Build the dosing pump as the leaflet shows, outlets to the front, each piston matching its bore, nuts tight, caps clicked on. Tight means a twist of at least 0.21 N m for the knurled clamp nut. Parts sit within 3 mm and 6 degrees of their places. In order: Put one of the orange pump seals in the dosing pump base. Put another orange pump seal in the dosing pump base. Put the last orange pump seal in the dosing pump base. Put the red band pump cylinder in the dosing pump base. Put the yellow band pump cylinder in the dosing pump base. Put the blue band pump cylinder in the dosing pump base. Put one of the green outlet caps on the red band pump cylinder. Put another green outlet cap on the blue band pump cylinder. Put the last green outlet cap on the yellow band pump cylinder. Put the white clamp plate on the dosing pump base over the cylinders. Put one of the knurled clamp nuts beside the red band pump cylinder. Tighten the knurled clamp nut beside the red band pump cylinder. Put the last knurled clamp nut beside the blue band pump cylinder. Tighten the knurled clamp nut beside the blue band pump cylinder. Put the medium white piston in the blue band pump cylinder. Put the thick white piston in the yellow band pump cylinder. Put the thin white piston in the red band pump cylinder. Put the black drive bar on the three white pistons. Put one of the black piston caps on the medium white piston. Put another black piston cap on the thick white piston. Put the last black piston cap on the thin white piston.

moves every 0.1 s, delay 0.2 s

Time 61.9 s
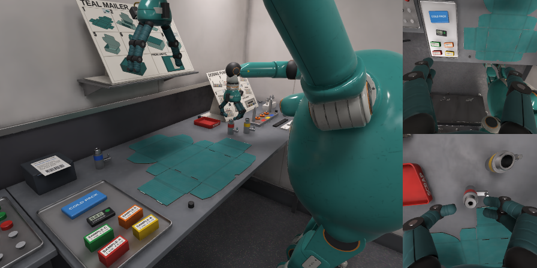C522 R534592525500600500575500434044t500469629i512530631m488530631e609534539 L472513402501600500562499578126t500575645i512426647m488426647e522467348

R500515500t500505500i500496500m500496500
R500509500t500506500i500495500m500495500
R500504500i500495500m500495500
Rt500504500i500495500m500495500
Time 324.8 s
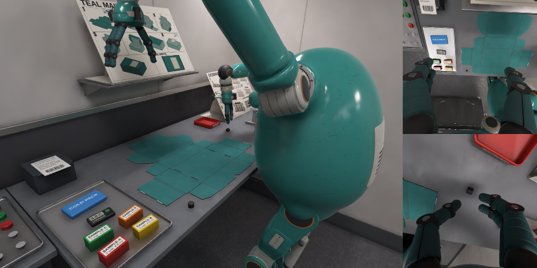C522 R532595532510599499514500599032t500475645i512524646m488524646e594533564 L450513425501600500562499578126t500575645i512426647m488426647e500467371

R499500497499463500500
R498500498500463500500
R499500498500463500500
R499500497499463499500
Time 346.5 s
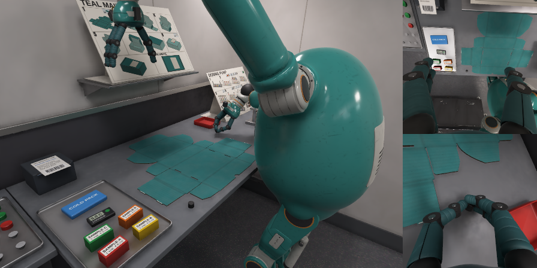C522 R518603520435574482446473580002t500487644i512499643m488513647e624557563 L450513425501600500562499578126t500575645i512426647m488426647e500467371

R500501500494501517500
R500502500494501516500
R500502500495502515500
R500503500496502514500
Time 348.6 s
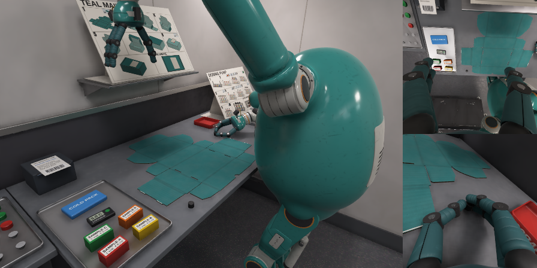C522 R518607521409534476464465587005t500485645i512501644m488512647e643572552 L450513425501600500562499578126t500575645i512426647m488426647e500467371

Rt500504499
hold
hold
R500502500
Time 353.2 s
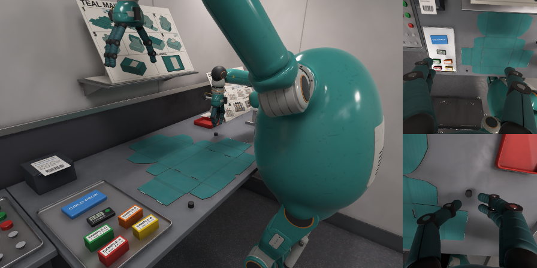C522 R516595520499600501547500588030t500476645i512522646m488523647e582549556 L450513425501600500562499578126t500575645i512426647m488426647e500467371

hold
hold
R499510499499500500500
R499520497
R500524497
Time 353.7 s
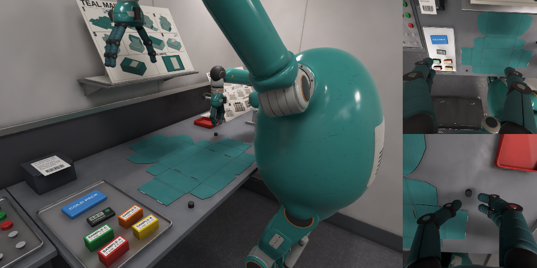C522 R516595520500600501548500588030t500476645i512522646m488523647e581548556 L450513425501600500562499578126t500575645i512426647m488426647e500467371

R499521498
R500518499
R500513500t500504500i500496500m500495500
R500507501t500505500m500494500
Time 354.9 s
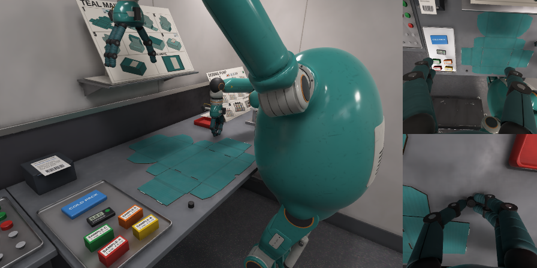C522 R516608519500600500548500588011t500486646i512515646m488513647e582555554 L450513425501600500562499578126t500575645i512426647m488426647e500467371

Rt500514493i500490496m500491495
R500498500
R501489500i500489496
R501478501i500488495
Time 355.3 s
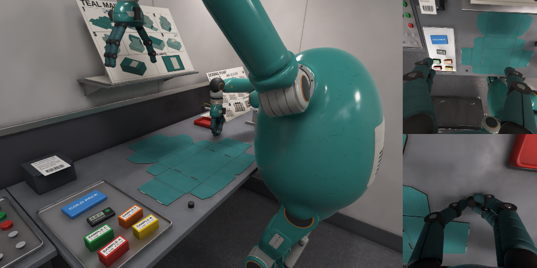C522 R516608519500600500548500588007t500488645i512514646m488510646e583555554 L450513425501600500562499578126t500575645i512426647m488426647e500467371

R503474503m500493497
R507474506500501499500t500512495i500487495m500492497e504480509
R514476513500511499500e513476514
R521476519500522500500t500513494e523480516
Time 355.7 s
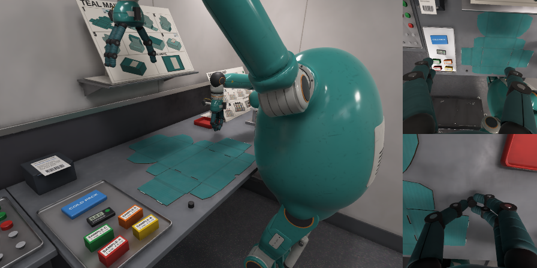C522 R517600520499600500548500588006t500489644i512514646m488509645e582551556 L450513425501600500562499578126t500575645i512426647m488426647e500467371

R529480525500528500500i500487495
R534483530500529500500t500514494i500486495m500491497
R536484532500530500500
R536484531500530500500t500514493i500486494m500491496
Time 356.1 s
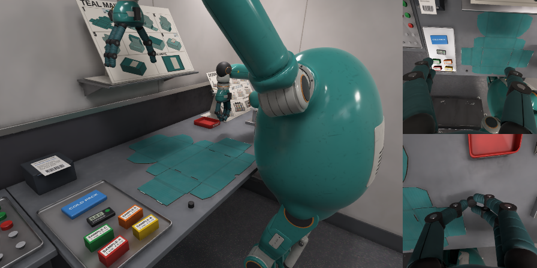C522 R525590527500600500570500572006t500489644i512514646m488509645e592543562 L450513425501600500562499578126t500575645i512426647m488426647e500467371

R536485531500530500500t500515493i500485494m500490496
R536485532500530500500
R536484532500530500500
R536484531500530499500
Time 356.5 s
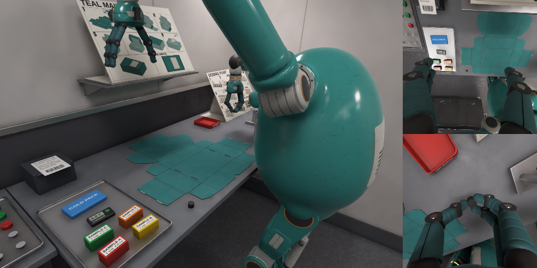C522 R541583541499600500594501534006t500489644i512514646m488509646e611537567 L450513425501600500562499578126t500575645i512426647m488426647e500467371

R536485531500530499500
R536485532500530500500
R536484532501530500500
R536484531501530499500
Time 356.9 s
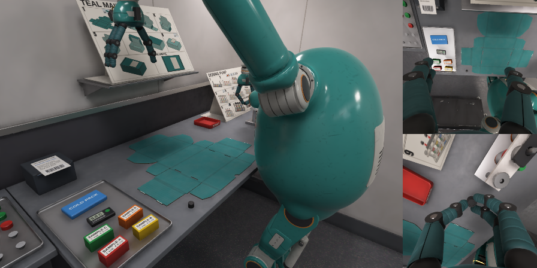C522 R557576555500600500599500489005t500489645i512514646m488508646e630529567 L450513425501600500562499578126t500575645i512426647m488426647e500467371

R536484531500529499500
R536484531500529500500
R536484531501530500500
R534486530501528500500
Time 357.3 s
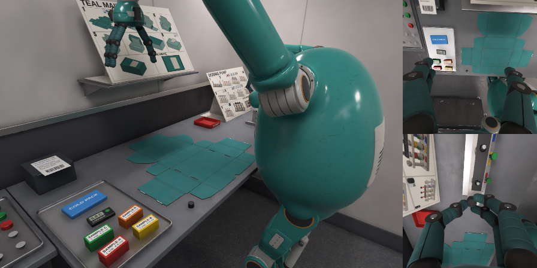C522 R573570569500600500584500446005t500489645i512514646m488508646e647518562 L450513425501600500562499578126t500575645i512426647m488426647e500467371

R525496523500521500500t500514493m500492496
R516506514500513499500
R507507506501506499500
R502503502501502500500
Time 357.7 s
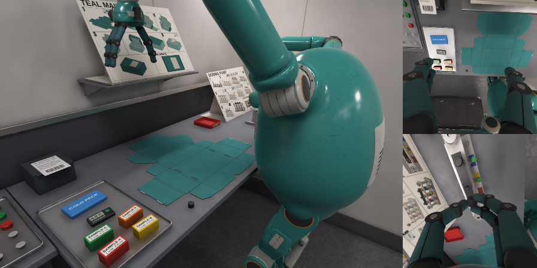C522 R587565581500600500557500418005t500489644i512514646m488508645e657508556 L450513425501600501562499578126t500575645i512426647m488426647e500467371

hold
hold
hold
Ri500484493m500493497
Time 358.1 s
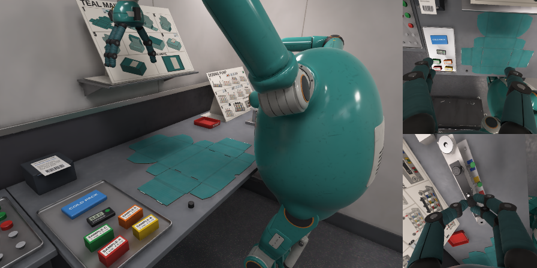C522 R588567583500600501552501415005t500489644i512514646m488508645e658507555 L450513425501600500562499578126t500575645i512426647m488426647e500467371

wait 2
R498507501498500499500
R496514503497500498500
R495516504
R497514503498500499500t500515493i500483493
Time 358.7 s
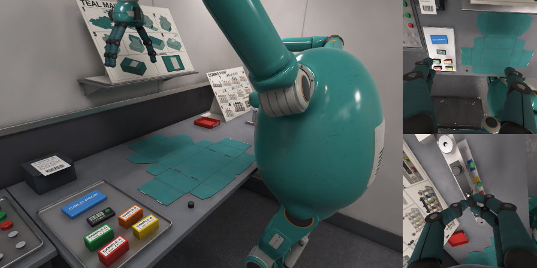C522 R588568583501600500552499415005t500489644i512514646m488508645e658508556 L450513425501600500562499578126t500575645i512426647m488426647e500467371

R499511501i500483492m500492497
R500510500t500516492
R500511500
R500513500
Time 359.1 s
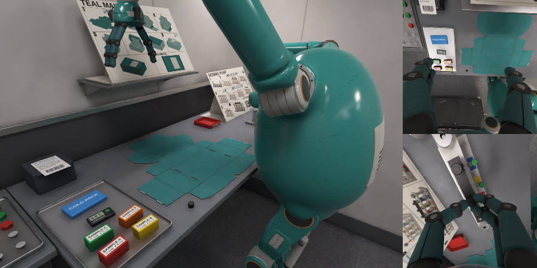C522 R587574584502600496552496415005t500489644i512514646m488508645e655513558 L450513425501600500562499578126t500575645i512426647m488426647e500467371

hold
R500504500
hold
R500503500
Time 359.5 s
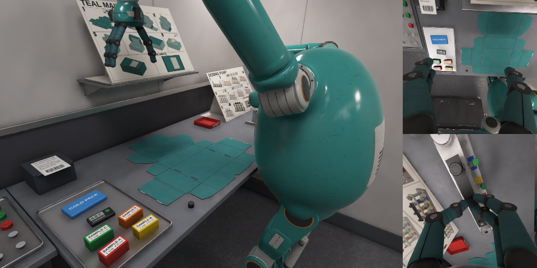C522 R587577584502600497552496415005t500489644i512514646m488508645e655514558 L450513425501600500562499578126t500575645i512426647m488426647e500467371

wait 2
R500499500
R500496500
R500496500
hold
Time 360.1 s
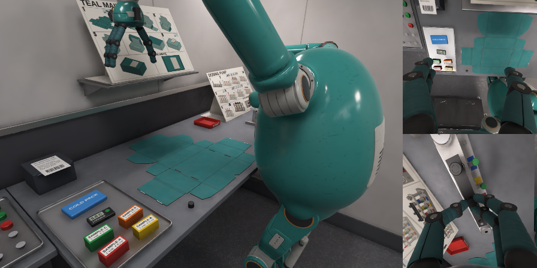C522 R587577584502600496552496415005t500489644i512514646m488507645e655514558 L450513425501600500562499578126t500575645i512426647m488426647e500467371

hold
hold
hold
R500503500
R500506500
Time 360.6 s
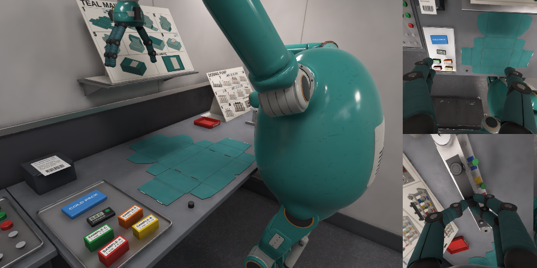C522 R587577584502600496552496415005t500489644i512514646m488507645e655514558 L450513425501600500562499578126t500575645i512426647m488426647e500467371

hold
Rt500511495i500486494m500495498
R500501500t500504498i500495498m500498499
Rt500499500i500501500m500501500
R500500499t500498500i500502500m500502500
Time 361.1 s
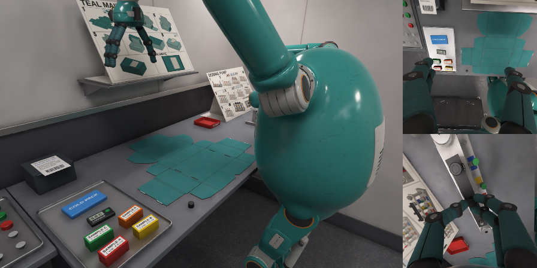C522 R587577584502600497552496415005t500489644i512514646m488507645e655514558 L450513425501600500562499578126t500575645i512426647m488426647e500467371

R500499499t500497500i500503500m500503500
R500493500t500496500i500504500m500504500
R500486500t500492500i500507500m500511500
R500483500t500494501i500505501m500510501
R501486500t500495501i500501501
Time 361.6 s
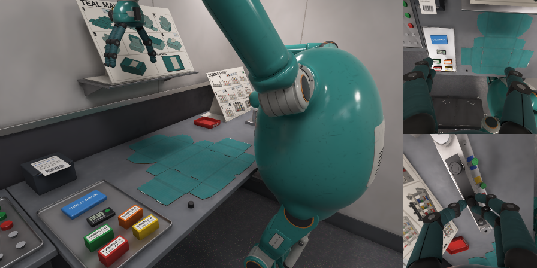C522 R586576584502600496552496415012t500485645i512518646m488511645e655514558 L450513425501600500562499578126t500575645i512426647m488426647e500467371

R500492501
Ri500498500
R500500500
hold
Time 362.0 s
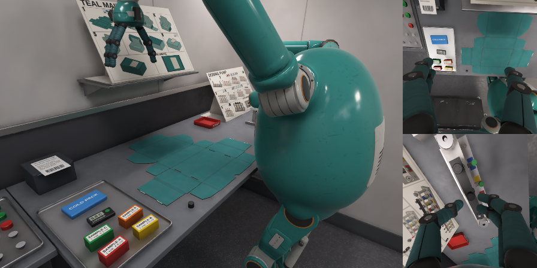C522 R587570584502600497552496415025t500479645i512522647m488520646e655512558 L450513425501600500562499578126t500575645i512426647m488426647e500467371

hold
R491500486t500497500i500502500m500503500
R480500472501500500500
R473500463
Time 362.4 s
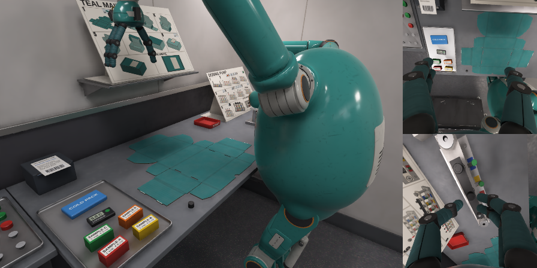C522 R586570583502600496552496415025t500479645i512521647m488520646e655512558 L450513425501600500562499578126t500575645i512426647m488426647e500467371

R470500458
R469500456500500501500
R469500456
R469500457
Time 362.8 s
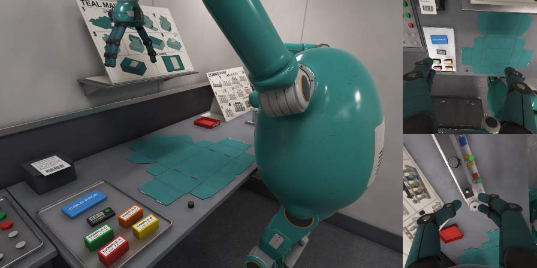C522 R574570566502600497552497415030t500476646i512523647m488523646e649517562 L450513425501600500562499578126t500575645i512426647m488426647e500467371

R469500456500500500500
R469500456501500501500
R468500456e455503506
R469500456e451497503
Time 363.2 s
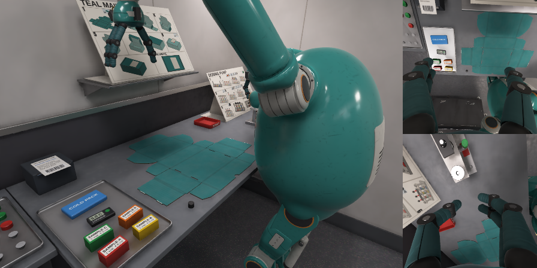C522 R561570547502600498552497415030t500476646i512523647m488523646e634525567 L450513425501600500562499578126t500575645i512426647m488426647e500467371

R469500456e450494499
R469500456500500501500e448496495
R468499457e447498491
R469501456e448493488
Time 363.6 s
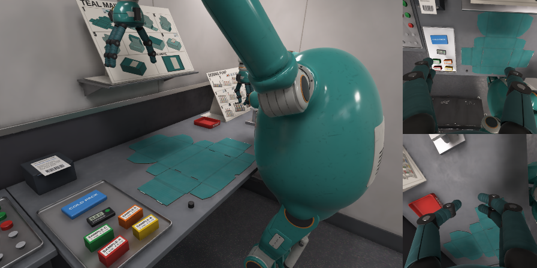C522 R547570528502600499552498415030t500476646i512523647m488523646e612526568 L450513425500600500562500578126t500575645i512426647m488426647e500467371

R469499456500500501500e449490484
R469499456
R469500456500500501500
R469499457
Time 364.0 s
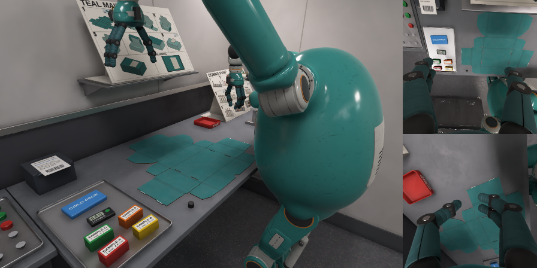C522 R534570509501600500552499415030t500476646i512523647m488523646e589522563 L450513425501600500562499578126t500575645i512426647m488426647e500467371

R470500458500500501500
R475500464500500501500
R481500473
R489500486500500501500
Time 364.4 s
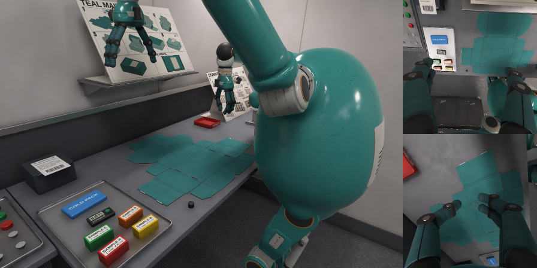C522 R521570490501600500552500415030t500476646i512523647m488523646e568522551 L450513425501600500562499578126t500575645i512426647m488426647e500467371

hold
R500499500
hold
hold
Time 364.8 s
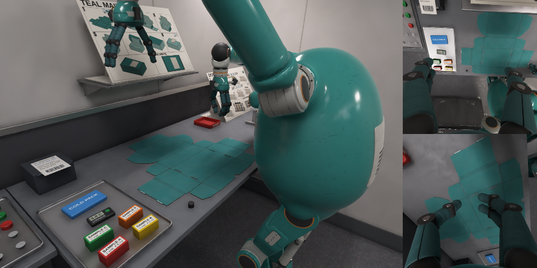C522 R517570485500600500552500415030t500476646i512523647m488523646e561522545 L450513425501600500562499578126t500575645i512426647m488426647e500467371

hold
B498501500
B494506500
B489513500
B483519500
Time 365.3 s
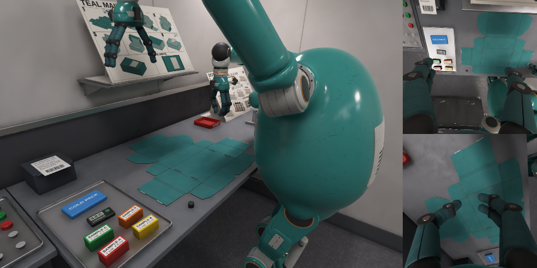C522 R517570485500600500552500415030t500476646i512523647m488523646e561522545 L450513425501600500562499578126t500575645i512426647m488426647e500467371

B478525500
B474529500
B472532500
B471534501
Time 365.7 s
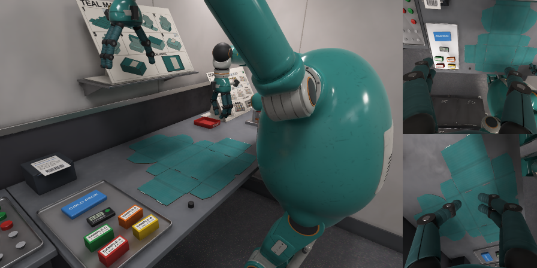C522 R518570475500600500552500415030t500476646i512523647m488523646e562522535 L451513415501600500562499578126t500575645i512426647m488426647e501467361

B470534501
B471533500
B474530500
B477526500
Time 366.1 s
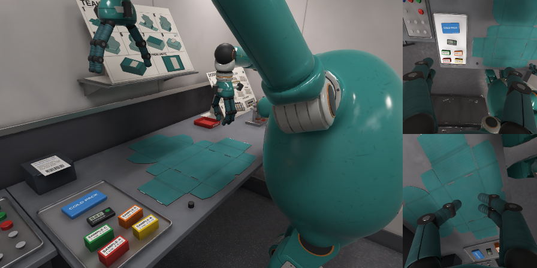C522 R518570458500600500552500415030t500476646i512523647m488523646e562522515 L451513398501600500562499578126t500575645i512426647m488426647e502467342

B481521500
B486515500
B492509500
hold
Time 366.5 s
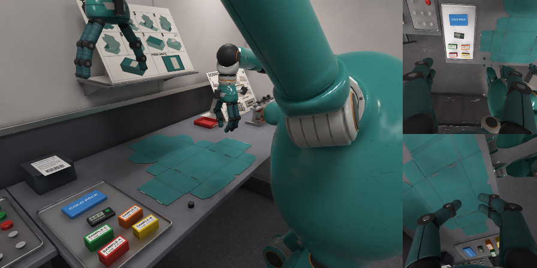C522 R519570439500600500552500415030t500476646i512523647m488523646e563522500 L452513379501600501562499578126t500575645i512426647m488426647e503467326

hold
hold
hold
hold
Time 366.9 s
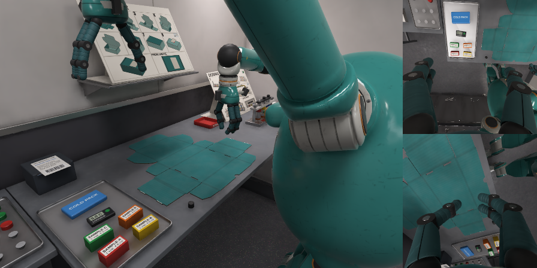C522 R519570436500600500552500415030t500476646i512523647m488523646e563522497 L453513376501600500562499578126t500575645i512426647m488426647e503467323

hold
hold
hold
R493505489500502500500
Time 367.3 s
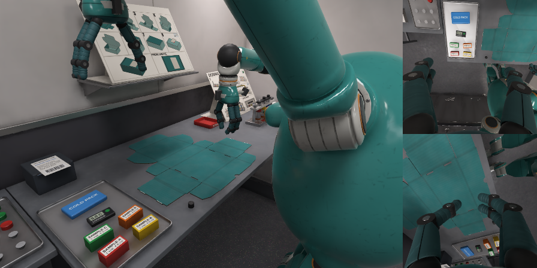C522 R520569436500600500552500415030t500476646i512523647m488523646e563522497 L453513376501600500562499578126t500575645i512426647m488426647e503467323

R486510477500505500500
R480515469500506500500
R477519466500507501500
R476520464500507501500
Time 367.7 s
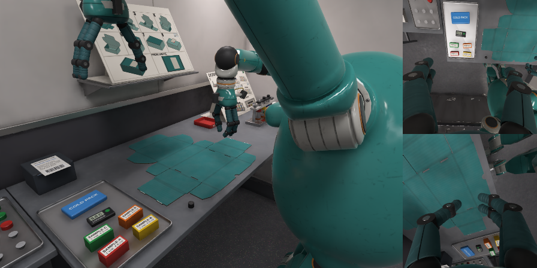C522 R517572432500600500549500413030t500476646i512523647m488523646e560523493 L453513377500600500562499578126t500575645i512426647m488426647e503467323

R476520464500507501500
R476519464500508501500
R476519463500508501500
R476519463500507501500
